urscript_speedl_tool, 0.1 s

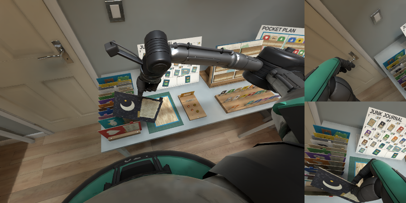R -45 339 252, -27 92 -29, 10 33 94, 0, tips 15 40 124, 17 52 125, 6 46 63, -10 43 56, -22 42 51. L -363 71 242, 0 100 0, 25 0 -97, 96, tips 15 12 123, 21 -106 124, 4 -106 125, -13 -107 122, -28 -104 102. Base. Head -14 54. Camera 578, 1 83 56, 100 -1 0

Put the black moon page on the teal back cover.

speedl(in_tool([-0.108, 0.081, -0.025, 0.39, 0.32, 0.47]), a=5) # right
rq_move(255) # right
set_thumb([0.000, 0.000, 0.000]) # right
set_index([0.000, 0.000, 0.000]) # right
set_middle([0.000, 0.000, 0.000]) # right
set_ring([0.000, 0.000, 0.000]) # right
set_little([0.000, 0.000, 0.000]) # right
speedl(in_tool([0.000, 0.000, 0.000, 0.00, 0.00, 0.00]), a=5) # left
rq_move(0) # left
set_thumb([0.000, 0.000, 0.000]) # left
set_index([0.000, 0.000, 0.000]) # left
set_middle([0.000, 0.000, 0.000]) # left
set_ring([0.000, 0.000, 0.000]) # left
set_little([0.000, 0.000, 0.000]) # left
set_base([0.000, 0.000, 0.00])
set_head([0.00, 0.00])
